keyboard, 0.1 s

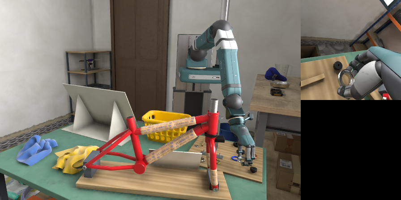R 378 445 770, 0 100 0, 10 0 -99, 36, tips 16 16 124, 21 68 125, 4 66 125. Base. Camera 1234, 0 26 97, 100 -2 0

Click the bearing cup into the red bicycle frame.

> r22 x14 thumb 0 1 0 index 0 -2 0
